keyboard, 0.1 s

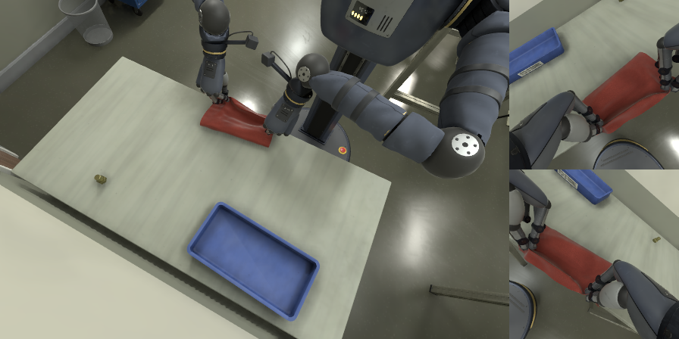R -64 622 478, 19 97 18, -37 23 -90, 0, tips 16 41 126, 24 49 125, 7 51 127, -10 43 56, -22 42 51. L 78 628 392, -2 93 37, 50 -32 81, 0, tips 15 -39 126, 23 -48 125, 8 -49 127, -10 -43 56, -22 -42 51. Camera 1536, 4 93 36, 100 -5 0

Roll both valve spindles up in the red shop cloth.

R> a1 f2 s1 j1 L> f2 s1 k3 j1
